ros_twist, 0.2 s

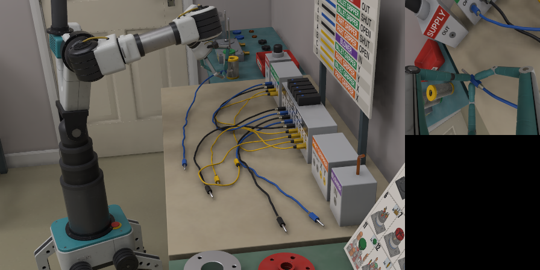R 663 58 58, 63 -4 -78, -78 -2 -63, 12, tips 0 -11 166, 12 5 165, -12 5 165. Base. Camera -250 -1905 877, 33 83 -45, 91 -40 -6

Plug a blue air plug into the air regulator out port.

twist: {linear: {x: 0.163, y: -0.075, z: -0.013}, angular: {x: -0.25, y: -0.06, z: -0.59}}
gripper: {position: 0.000}
thumb: {thumb_x: 0.000, thumb_y: 0.000, thumb_z: 0.000}
index: {index_x: 0.000, index_y: 0.000, index_z: 0.000}
middle: {middle_x: 0.000, middle_y: 0.000, middle_z: 0.000}
cmd_vel: {linear: {x: 0.000, y: 0.000}, angular: {z: 0.00}}
